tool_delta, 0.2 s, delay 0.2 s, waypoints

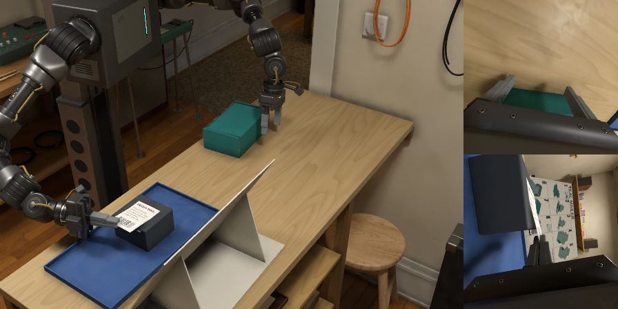R -314 939 1079, 97 4 -24, 6 -100 8, 0. L 119 966 1590, -5 98 -19, -44 -19 -88, 100. Base. Camera 1879, -1 56 83, 100 1 0

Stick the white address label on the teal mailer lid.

R500514501504500488499 L500500500500500500500 B500500500
